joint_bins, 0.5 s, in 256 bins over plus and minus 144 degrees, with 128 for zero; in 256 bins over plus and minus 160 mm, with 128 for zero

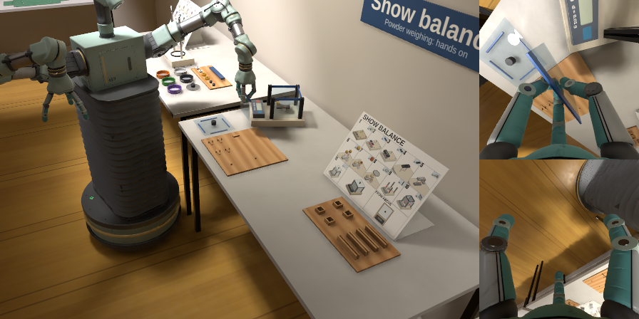R joints 125 68 -94 124 -112 134 100, 338 -329 273, 0 0 -100, 0 100 0, 142, tips 0 -82 147, 71 41 147, -71 41 147. L joints -42 132 24 94 -82 77 68, 486 418 154, 0 2 -100, 37 93 2, 0, tips 0 9 146, 6 -5 145, -6 -4 146. Torso joints 251. Base. Camera 1787 -722 1029, -62 53 -58, 64 77 2

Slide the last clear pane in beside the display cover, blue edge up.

128 128 128 128 128 128 128 255 128 128 128 128 128 128 128 128 128 130 127 123 107 129 140 92 0 128 128 128 128 128 128 128 128 128 128 128 128 128
